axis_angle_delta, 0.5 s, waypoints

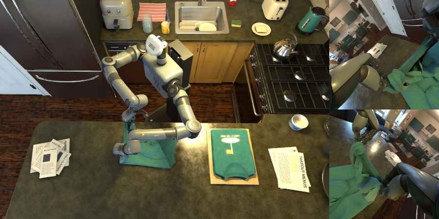R 439 180 234, 0 0 -100, 98 -19 0, 0, tips 15 35 124, 24 49 124, 6 49 126, -14 43 57. L 578 319 236, 0 0 -100, -69 72 0, 1, tips 16 -32 124, 24 -49 124, 6 -50 126, -13 -48 121. Base. Camera 549 753 1459, -26 -38 -89, -81 58 -1

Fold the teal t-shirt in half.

right position: 1.4 -3.9 0.0; rotation: -0.01 -0.04 -1.00 4.9; thumb: 0.9 4.4 -2.3; index: -0.2 -2.1 -1.1; middle: 0.0 -2.1 -1.4; ring: 0.0 0.0 0.0
left position: 2.5 -5.2 0.1; rotation: 0.07 -0.03 -1.00 4.8; gripper: 0.0; thumb: 0.7 -4.3 -2.2; index: -0.2 2.4 -1.3; middle: 0.0 1.4 -0.8; ring: 0.0 0.1 0.0
base: 0.0 0.0 4.9
